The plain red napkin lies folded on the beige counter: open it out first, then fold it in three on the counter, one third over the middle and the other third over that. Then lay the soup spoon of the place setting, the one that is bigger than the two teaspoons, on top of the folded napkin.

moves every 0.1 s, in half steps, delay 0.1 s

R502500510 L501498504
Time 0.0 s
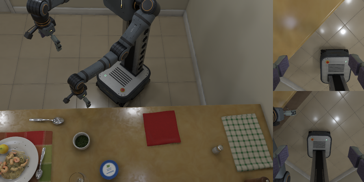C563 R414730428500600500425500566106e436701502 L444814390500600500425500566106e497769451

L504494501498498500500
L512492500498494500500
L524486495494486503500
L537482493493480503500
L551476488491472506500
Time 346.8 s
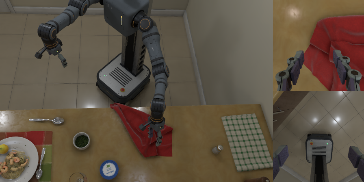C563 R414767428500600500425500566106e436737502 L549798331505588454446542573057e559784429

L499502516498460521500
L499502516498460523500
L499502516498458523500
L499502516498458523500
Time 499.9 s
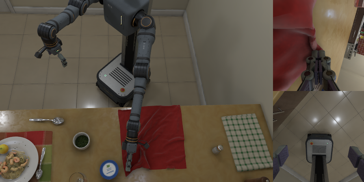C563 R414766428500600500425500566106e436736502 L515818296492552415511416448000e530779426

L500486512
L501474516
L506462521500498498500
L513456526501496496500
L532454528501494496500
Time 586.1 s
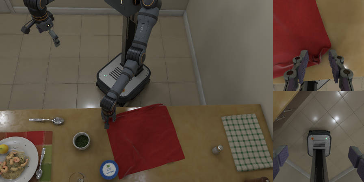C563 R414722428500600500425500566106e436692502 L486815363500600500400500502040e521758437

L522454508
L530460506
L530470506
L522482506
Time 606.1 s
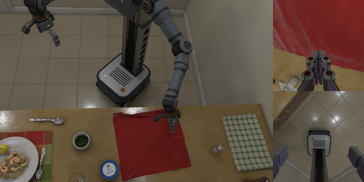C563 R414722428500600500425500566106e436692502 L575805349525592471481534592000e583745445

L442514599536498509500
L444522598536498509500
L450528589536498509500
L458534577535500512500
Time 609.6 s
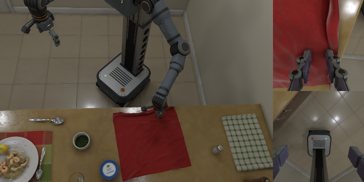C563 R414722428500600500425500566106e436692502 L560818376516599506479497598028e582752447

L499504516500500500500
hold
hold
hold
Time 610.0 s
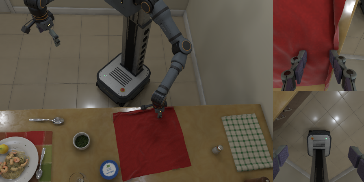C563 R414722429500600500425500566106e436692502 L559818378516599506479498598046e584750448

hold
hold
hold
hold
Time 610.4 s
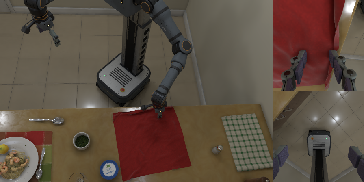C563 R414722428500600500425500566106e436692502 L559818378516599506479498598046e584750448

hold
L501504514500500500516
L500506520
L500506520
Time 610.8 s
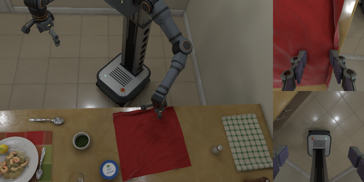C563 R414722428500600500425500566106e436692502 L559818378516599505479498598047e584750448

hold
hold
L502502508502500500497
hold
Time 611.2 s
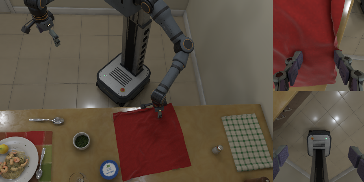C563 R414722428500600500425500566106e436692502 L559819380516599505479499598063e586748449

L501502506502500500509
hold
hold
hold
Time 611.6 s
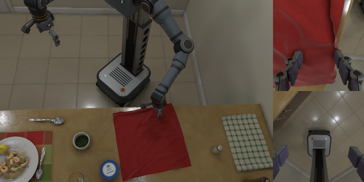C563 R414722429500600500425500566106e436692502 L559819380517598505479499598063e586748449

hold
hold
L501496506
L501488506
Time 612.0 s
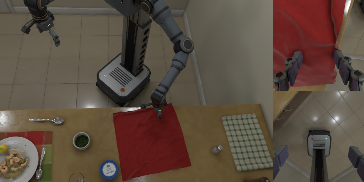C563 R414722428500600500425500566106e436692502 L559819380517598505479498598062e586748449

L499478506
L495468505
L495470505
hold
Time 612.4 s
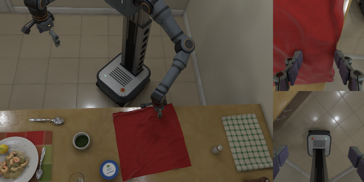C563 R414722428500600500425500566106e436692502 L559816380517598506479498598062e587746448

hold
hold
hold
hold
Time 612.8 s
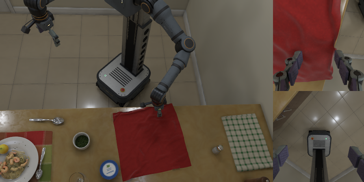C563 R414722428500600500425500566106e436692502 L558815380517598506479498598062e587744448

L494490503498500502476
L486482501
L473472499497500505500
L461466497497500507500
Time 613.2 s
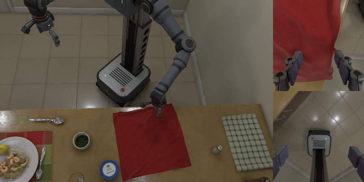C563 R414722428500600500425500566106e436692502 L557814380516599505479498598060e587744448

L450464495496500509500
L440468493496500511500
L434478494494500513500
L430490497495500515500
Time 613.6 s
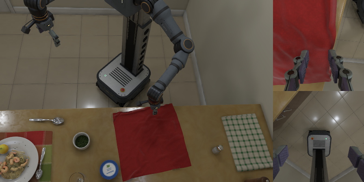C563 R414722428500600500425500566106e436692502 L550809379511599504479499598038e585745447

L435500498495500515500
L439508502495500515500
L450512504496500513500
L462512503496500511500
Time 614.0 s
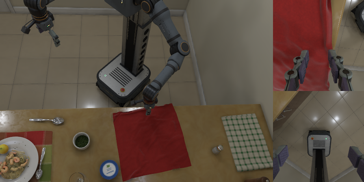C563 R414722428500600500425500566106e436692502 L540809378504600501479499598038e581751447

L476508505
hold
L495500505
hold
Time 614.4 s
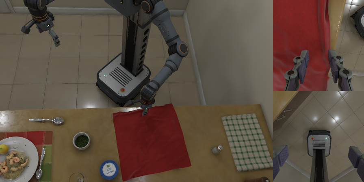C563 R414722428500600500425500566106e436692502 L536811378500600500479500598038e580754447

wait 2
L500500502
L500502502
L502508502
L501514504
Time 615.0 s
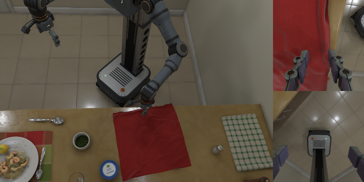C563 R414722428500600500425500566106e436692502 L536811378500600500479500598038e579754447

L501520504
L501524504
L501524504
L501522504
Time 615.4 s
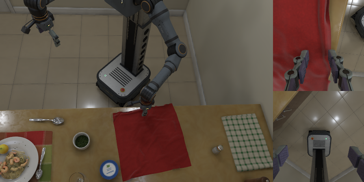C563 R414722428500600500425500566106e436692502 L536814378500600500479500598038e578756448

L501518504
L501514504
hold
hold
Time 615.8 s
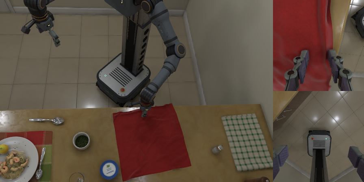C563 R414722428500600500425500566106e436692502 L536818378500600500479500598038e577758448

hold
hold
L501500504
hold
hold
L501500504
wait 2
L503500495500500500490
L504500487500500500490
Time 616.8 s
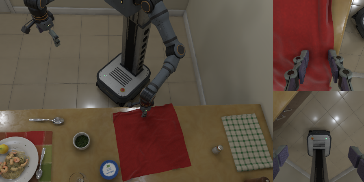C563 R414722428500600500425500566106e436692502 L536818378500600500479500598038e577758448

L504500487500500500490
L502500491500500500490
L502500498
hold
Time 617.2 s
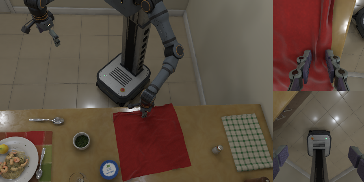C563 R414722428500600500425500566106e436692502 L536818376500600501479499598028e575759448

hold
hold
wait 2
L503500493500500500491
L504500487500500500491
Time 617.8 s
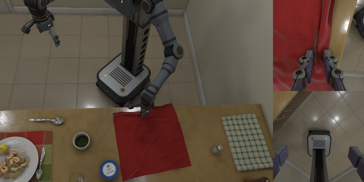C563 R414722428500600500425500566106e436692502 L536818376500600500479500598019e575759448

L503500485500500500491
L502500491498500500493
L502500498498500500495
L500500502498500500495
